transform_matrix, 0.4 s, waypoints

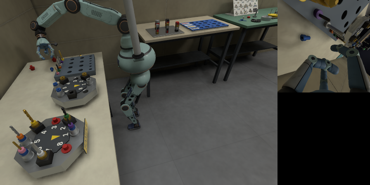R 583 120 970, -24 65 -72, -25 68 69, 43, tips 0 28 102, 26 15 146, -26 15 147. Base. Camera -39 1194 1437, -3 -77 -63, -100 8 -5
matrix: -0.937 -0.250 -0.244 0.583 -0.349 0.675 0.650 0.120 0.003 0.694 -0.720 0.970; gripper: 0.043; thumb: 0.000 0.028 0.102; index: 0.026 0.015 0.146; middle: -0.026 0.015 0.147
base: 0.000 0.000 0.000

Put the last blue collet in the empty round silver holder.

matrix: -0.938 -0.249 -0.243 0.605 -0.348 0.662 0.664 0.101 -0.004 0.707 -0.707 0.908
